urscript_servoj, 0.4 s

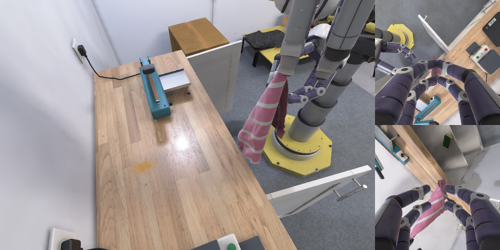R joints 103 13 -94 129 -131 112 161, 632 -37 1014, 84 -12 -53, -27 75 -60, 40, tips 30 -33 235, 29 33 235, -29 33 235, -29 -33 235. L joints 121 -3 -98 38 -66 113 62, 792 43 1235, -2 10 -100, 94 34 2, 0, tips 29 7 235, 29 -11 235, -29 -12 235, -29 12 235. Torso joints 530. Camera 1152 144 1469, -34 -51 -79, -76 64 -8
servoj([1.7981, 0.2290, -1.6399, 2.2569, -2.2893, 1.9581, 2.8136]) # right
rq_move(204) # right
set_thumb([0.030, -0.033, 0.235]) # right
set_index([0.029, 0.033, 0.235]) # right
set_middle([-0.029, 0.033, 0.235]) # right
set_ring([-0.029, -0.033, 0.235]) # right
servoj([2.1194, -0.0535, -1.7107, 0.6698, -1.1544, 1.9723, 1.0883]) # left
rq_move(255) # left
set_thumb([0.029, 0.007, 0.235]) # left
set_index([0.029, -0.011, 0.235]) # left
set_middle([-0.029, -0.012, 0.235]) # left
set_ring([-0.029, 0.012, 0.235]) # left
set_torso([0.530])

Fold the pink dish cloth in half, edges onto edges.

set_ring([-0.029, -0.034, 0.235]) # right
servoj([2.1191, -0.0357, -1.7142, 0.6918, -1.1078, 1.9649, 1.4109]) # left
set_thumb([0.029, -0.021, 0.219]) # left
set_index([0.029, 0.031, 0.211]) # left
set_middle([-0.029, 0.031, 0.211]) # left
set_ring([-0.029, -0.031, 0.211]) # left
